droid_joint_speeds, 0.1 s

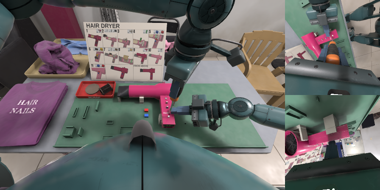R joints 44 74 -78 125 122 -20 -69, 354 -124 93, 24 86 -46, -96 27 0, 0. L joints 113 -2 -95 95 113 -82 148, 334 -99 244, 1 0 -100, -81 58 -1, 29. Torso joints 408. Base. Head 0 52. Camera 104 0 510, 62 0 -78, 0 -100 0

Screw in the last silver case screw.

[0.00, 0.00, 0.00, 0.00, 0.00, 0.00, 0.00, 1.00, -0.17, -0.03, -0.04, -0.04, -0.08, 0.03, -0.35, 1.00, 0.000, 0.000, 0.000, 0.00, 0.00, 0.00]
